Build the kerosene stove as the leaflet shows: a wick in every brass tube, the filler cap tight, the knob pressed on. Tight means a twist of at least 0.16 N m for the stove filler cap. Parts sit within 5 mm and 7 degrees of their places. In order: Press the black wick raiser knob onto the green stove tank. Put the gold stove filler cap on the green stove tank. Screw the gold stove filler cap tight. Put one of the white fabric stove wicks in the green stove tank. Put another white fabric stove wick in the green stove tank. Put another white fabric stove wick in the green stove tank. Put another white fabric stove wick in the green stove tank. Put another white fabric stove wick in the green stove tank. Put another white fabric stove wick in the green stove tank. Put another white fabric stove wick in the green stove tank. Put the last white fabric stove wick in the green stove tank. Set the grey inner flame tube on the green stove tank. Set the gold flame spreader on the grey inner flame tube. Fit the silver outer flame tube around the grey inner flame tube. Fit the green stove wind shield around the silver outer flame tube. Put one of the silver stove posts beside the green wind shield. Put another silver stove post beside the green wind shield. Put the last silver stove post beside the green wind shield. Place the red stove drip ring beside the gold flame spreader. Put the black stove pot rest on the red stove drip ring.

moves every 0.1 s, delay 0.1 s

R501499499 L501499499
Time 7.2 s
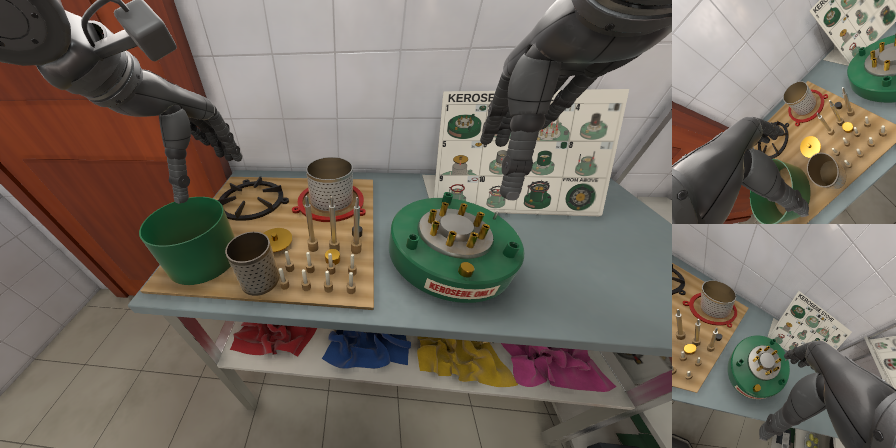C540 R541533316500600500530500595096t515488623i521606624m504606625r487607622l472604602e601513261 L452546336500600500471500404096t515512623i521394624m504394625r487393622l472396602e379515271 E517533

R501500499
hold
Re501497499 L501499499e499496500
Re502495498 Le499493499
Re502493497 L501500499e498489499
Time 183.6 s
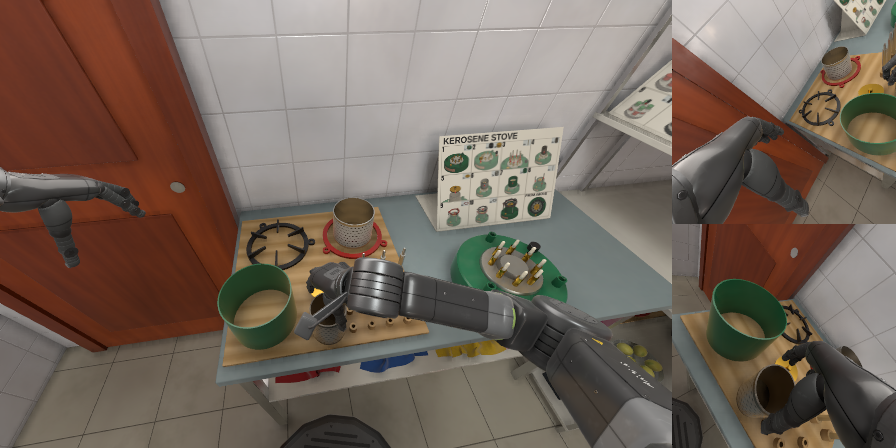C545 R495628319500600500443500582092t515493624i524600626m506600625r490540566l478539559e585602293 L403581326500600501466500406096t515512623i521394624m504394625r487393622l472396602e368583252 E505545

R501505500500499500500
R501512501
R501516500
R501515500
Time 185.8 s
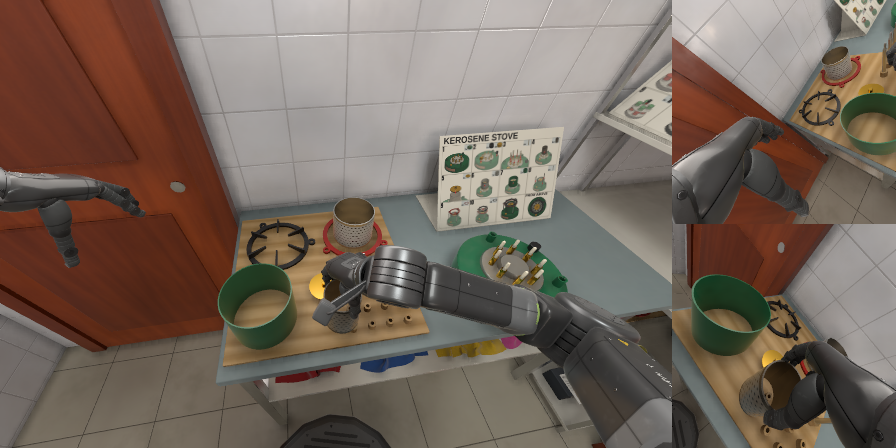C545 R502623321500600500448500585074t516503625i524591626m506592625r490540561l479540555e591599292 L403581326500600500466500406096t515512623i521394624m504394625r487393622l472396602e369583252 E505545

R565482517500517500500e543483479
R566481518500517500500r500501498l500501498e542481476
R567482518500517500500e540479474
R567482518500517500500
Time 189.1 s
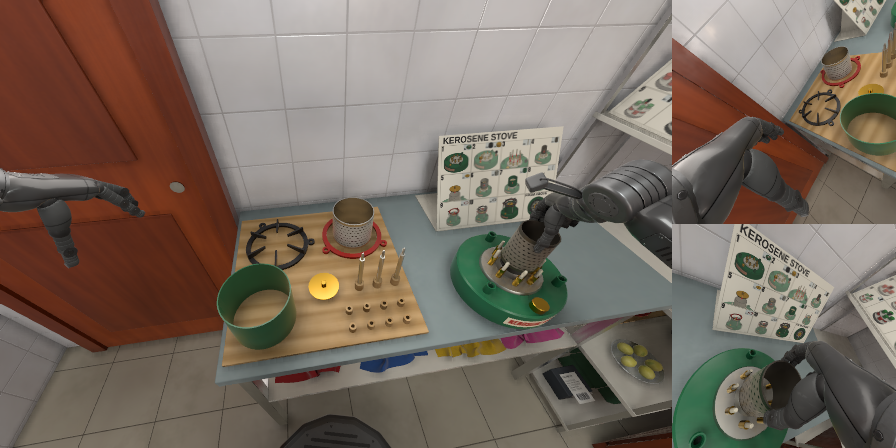C545 R612609352502600500544500590074t516502625i524591625m506591625r490542556l478542551e631574258 L403581326500600500466500406096t515512623i521394624m504394625r487393622l472396602e368583252 E505545

R501517499
R503517500
R503517500
R504514500499500500500t498519500i499493501m500493501r500501499
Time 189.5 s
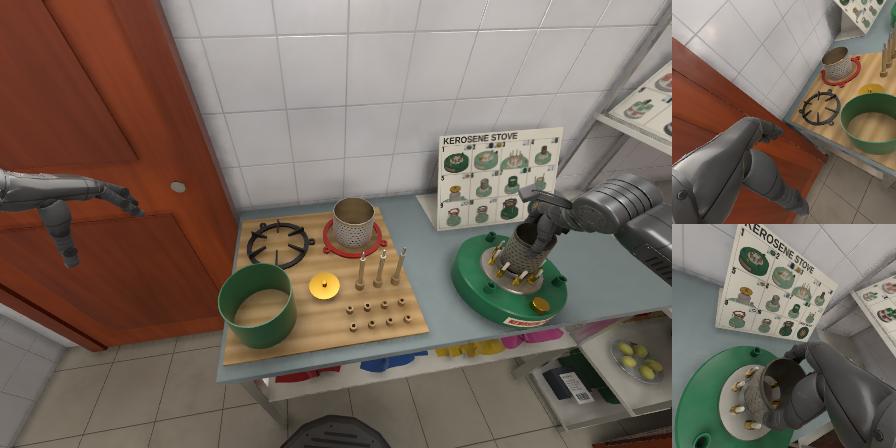C545 R612613352502600500543499590074t516501624i524590626m506591625r490542556l478542551e631576257 L403581327500600501466501406096t515512623i521394624m504394625r487393622l472396602e368583252 E505545

R503511500
hold
hold
hold
R504508500498500502500
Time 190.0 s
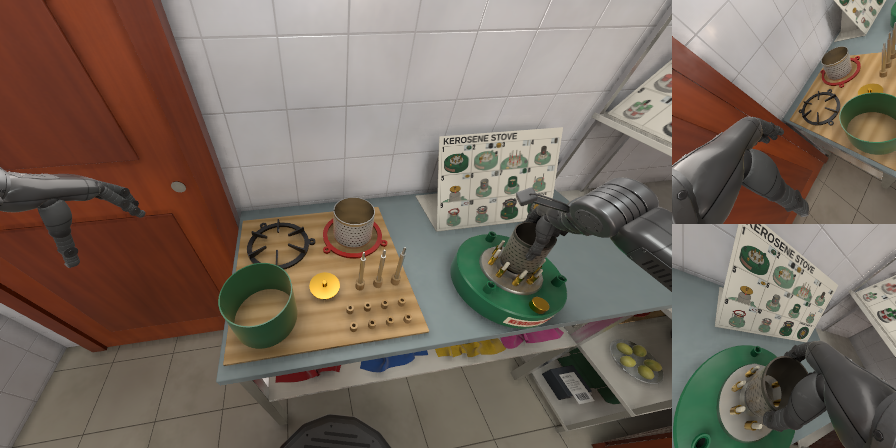C545 R612614352503600501543498590074t516501624i524590626m506591626r490543556l478542551e631577258 L403581327500600501466501406096t515512623i521394624m504394625r487393622l472396602e369583253 E505545

R505508500498500504500
R506506500498500506500
R505505499498500507500
R505504499498500507500
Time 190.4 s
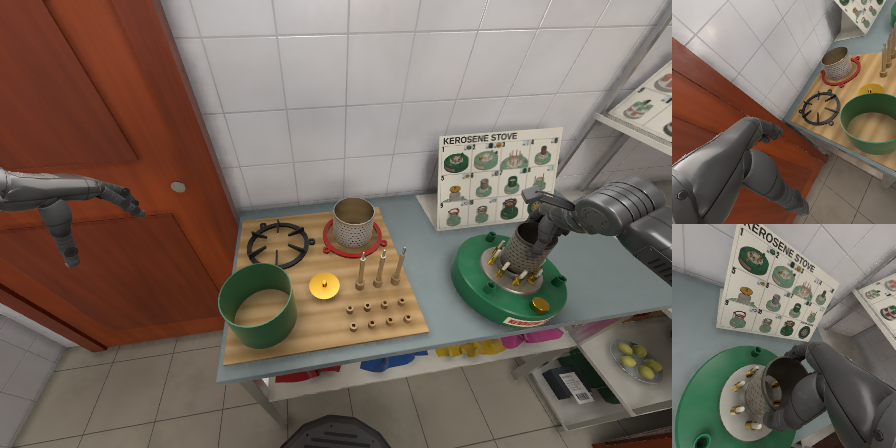C545 R612614352499600501543500590074t516502624i524590626m506591626r490543556l478542551e631576257 L403581327500600501466501406096t515512623i521394624m504394625r487393622l472396602e368583253 E505545

R504504499498500507500
R503504499498500506500m500491499
R502504499498500505500
hold
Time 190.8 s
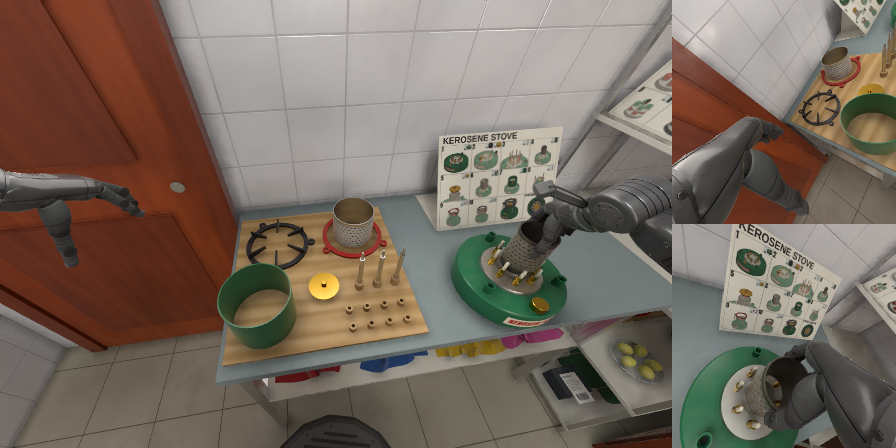C545 R613613352492600501543503590074t515502624i524591626m506592626r490543556l478542551e632575255 L403581327500600501466501406096t515512623i521394624m504394625r487393622l472396602e368583252 E505545

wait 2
R500502499
R500499499
R500497499498500502500t502518500
R499495499
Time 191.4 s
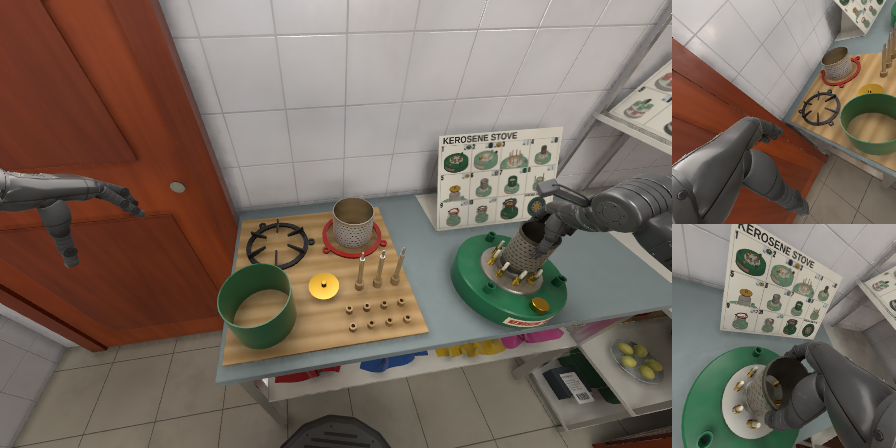C545 R613613351491600500543504590074t514503624i524591626m506593625r490543556l478542551e632575255 L403581326500600501466500406096t515512623i521394624m504394625r487393622l472396602e368583252 E505545

R497495499499500502500
R496495499500500502500
R497496499500500502500
hold
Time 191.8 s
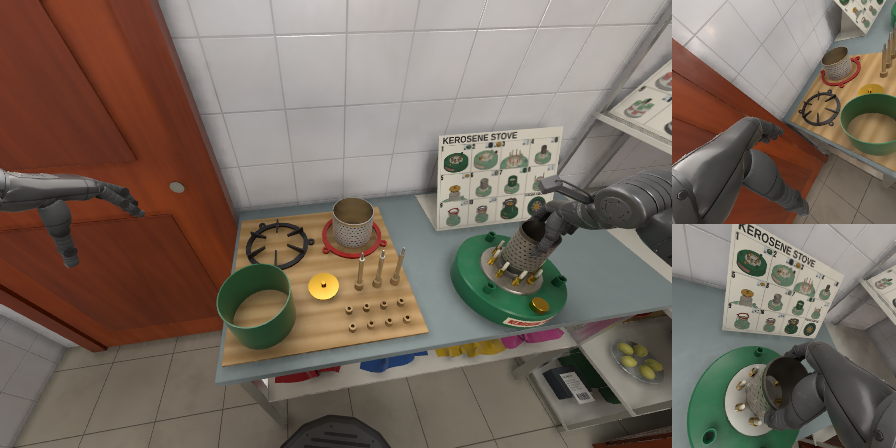C545 R612612351489599499543506590074t515503624i524591626m506592625r490543556l478542551e631575255 L403581326500600500466500406096t515512623i521394624m504394625r487393622l472396602e368583252 E505545

hold
hold
hold
R500500500501500499500
R499501499502500499500
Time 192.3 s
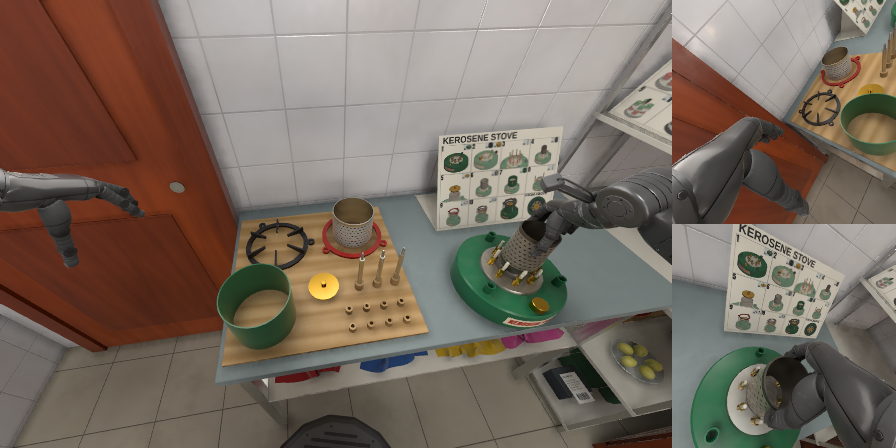C545 R611611351487599499543507590074t515503624i524591626m506592625r490543556l478542551e631575255 L403581326500600500466500406096t515512623i521394624m504394625r487393622l472396602e368583252 E505545

R499503499502500499500e502496496
R500503499502500499500
R500503500
R500505500
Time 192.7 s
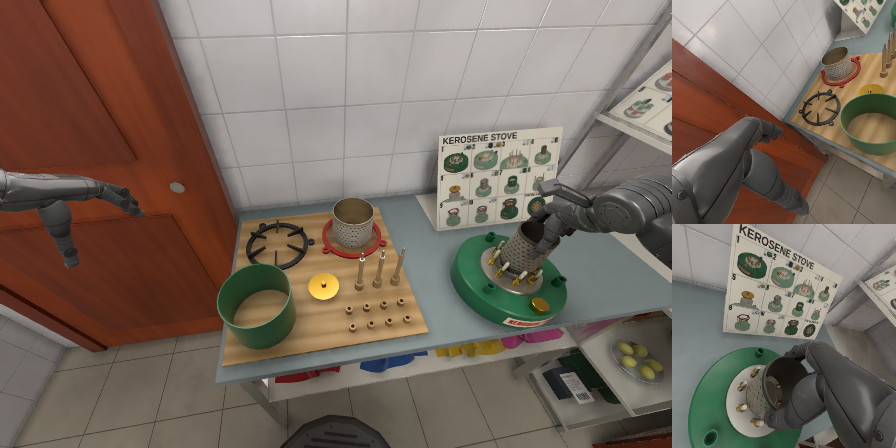C545 R611612351489599501543504590074t515503624i524591626m506592625r490543556l478542551e632574254 L403581326500600500466500406096t515512623i521394624m504394625r487393622l472396602e368584252 E505545

R500505500
R500505500
R500505500
R500505500
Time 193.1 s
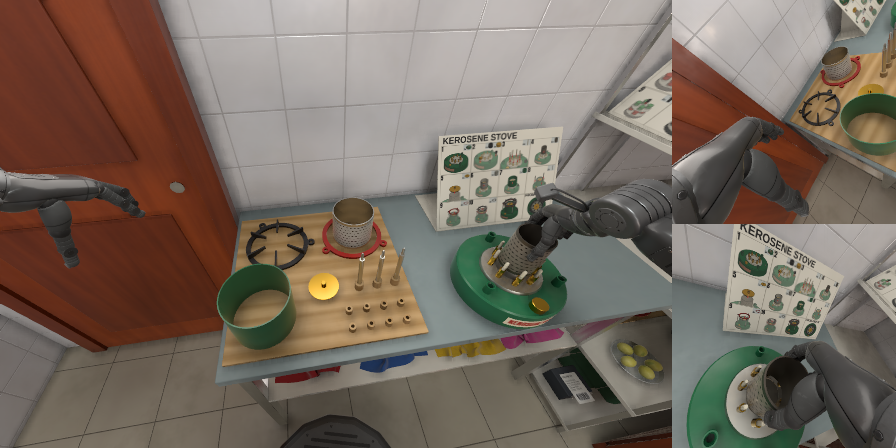C545 R611615351489599501543503590074t515503624i524591626m506592625r490543556l478542551e632574253 L403581326500600500466500406096t515512623i521394624m504394625r487393622l472396602e368584252 E505545

R500505500
R500505500
R500506500
R500505500
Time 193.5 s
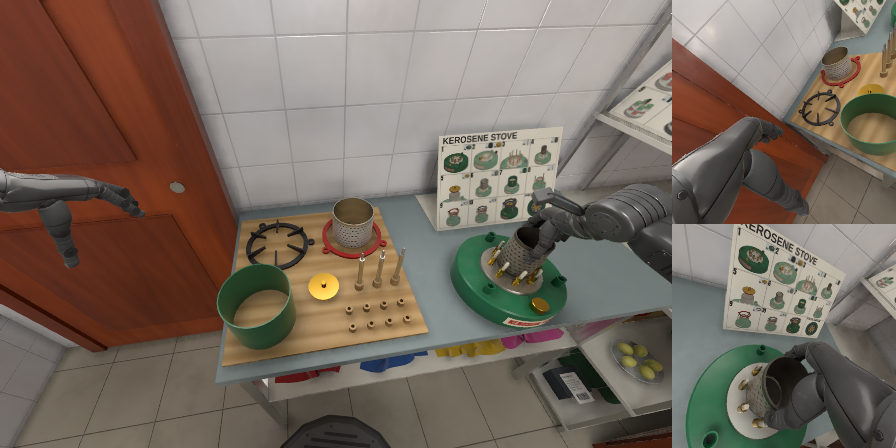C545 R611617351489599501543504590074t515503624i524591626m506592625r490543556l478542551e632575253 L403581326500600500466500406096t515512623i521394624m504394625r487393622l472396602e368584252 E505545

R499505499
R500505499
R500505499
R500505500
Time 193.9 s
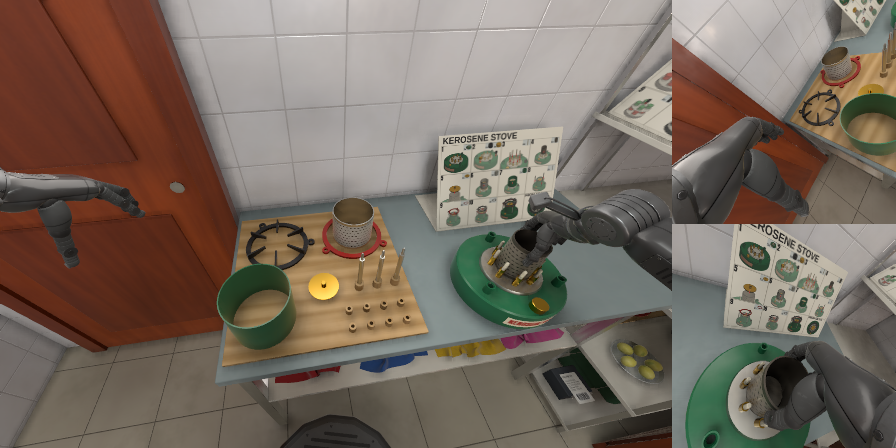C545 R611619351489599501543503590074t515503624i524591626m506592625r490543556l478542551e632576253 L403581326500600500466500406096t515512623i521394624m504394625r487393622l472396602e368584252 E505545

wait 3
Rt501509500i499495500m500495500
Rt501500500i500499500m500499500
Rt500499500i500501500m500501500
Rt500499500i500502500m500502500
Rt500498500i500502500m500502500
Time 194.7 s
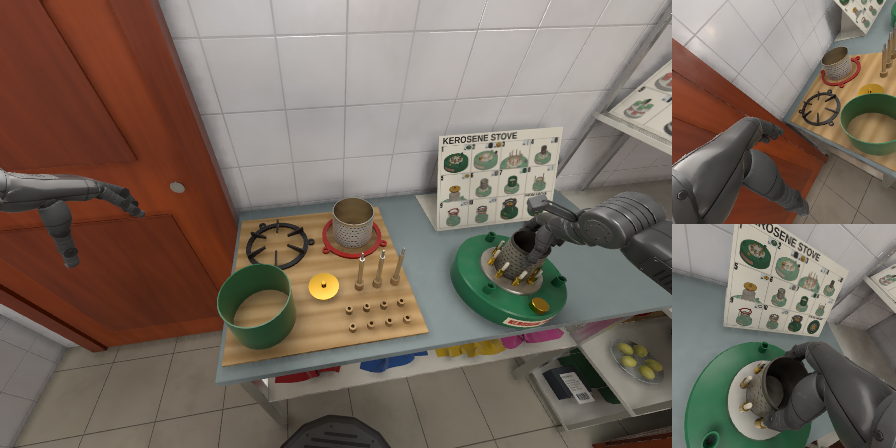C545 R611620351489599502543503590078t515501624i524593626m506595625r490543556l478542551e632576253 L403581326500600501466500406096t515512623i521394624m504394625r487393622l472396602e368584252 E505545

Rt500498500i500503500m500503500
Rt500493500i500506500m500506500r500498504l501498502
Rm500505500l500499503
Rr500498509l500498506
Rr500499508l500499504
R501496500r500500507
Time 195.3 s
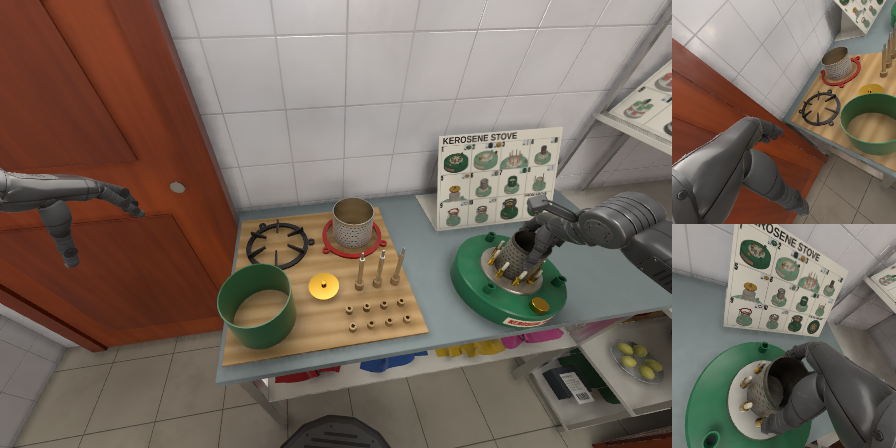C545 R611620351489599502543503590091t515494624i524600626m506600625r490540560l478540554e632576253 L403581327500600501466501406096t515512623i521394624m504394625r487393622l472396602e368584252 E505545

R501487500r500501507l501500502
R501478500
R500473500r500501500l500500502
R498472500r500500498
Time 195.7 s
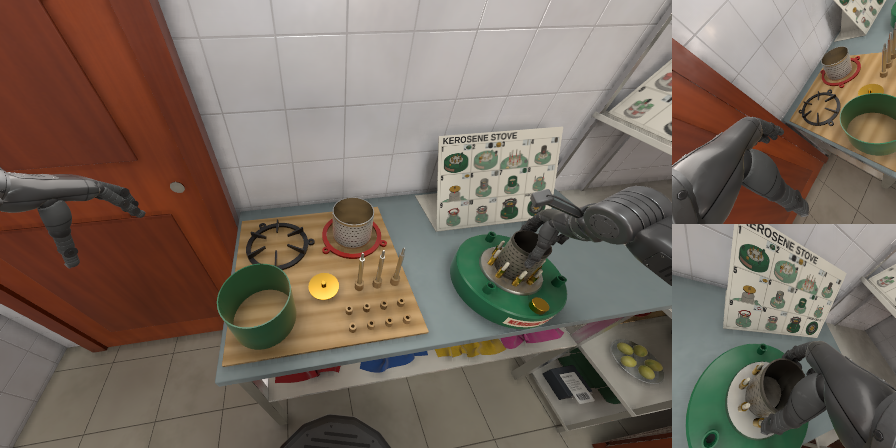C545 R611617351489599501543503590092t515493624i524600626m506600625r490540569l479539558e632575253 L403581326500600500466500406096t515512623i521394624m504394625r487393622l472396602e368584252 E505545

R495472500
R489477500500499500500t500507501i500496500m500495500r500500498
R481486500500496500500t500512501i500490500m500489500r500500498
R470496499500492499500t500512500i500490499m500488500
